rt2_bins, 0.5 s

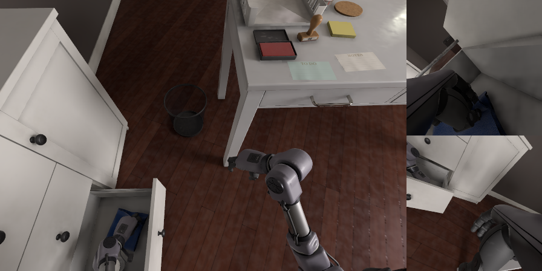R 355 -222 487, 0 0 -100, 76 64 0, 60, tips 15 9 125, 24 84 125, 5 84 125, -11 40 66, -27 37 60. L 369 273 140, 15 -7 -99, -80 57 -17, 2, tips 16 -41 122, 21 -58 125, 5 -57 123, -11 -40 59, -27 -37 55. Base. Head -20 62. Camera 220 -22 1144, 44 -16 -88, -34 -94 0

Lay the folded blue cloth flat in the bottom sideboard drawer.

0 128 128 128 128 128 128 95 128 128 128 128 128 128 128 128 128 128 128 128 128 128 128 127 129 129 126 128 127 255 129 127 128 128 129 128 128 130 128 128 127 127 128 127 127 128 128 128 128 128
